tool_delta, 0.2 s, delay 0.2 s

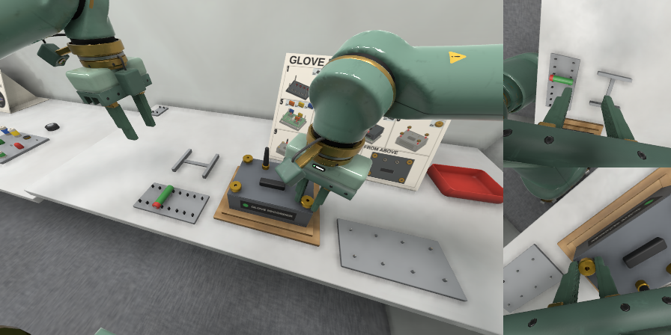R 109 272 187, 0 100 0, -79 0 62, 23. L -242 195 321, 0 100 0, 27 0 96, 45. Base. Camera 1187, 0 70 71, 100 0 0

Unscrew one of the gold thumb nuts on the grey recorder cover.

R499500500500500427496 L500500500 B500500500
